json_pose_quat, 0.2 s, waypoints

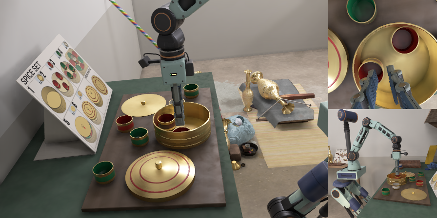R 492 -129 91, 0 0 -100, -12 -99 0, 21. Camera 529 645 567, 0 -87 -50, -99 7 -12
{"arm": {"position": [0.492, -0.129, 0.091], "rotation": [0.001, 0.998, -0.059, 0.001], "gripper": 0.021}}

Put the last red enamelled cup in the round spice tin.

{"arm": {"position": [0.520, -0.140, 0.115], "rotation": [0.001, 0.997, -0.081, 0.001]}}
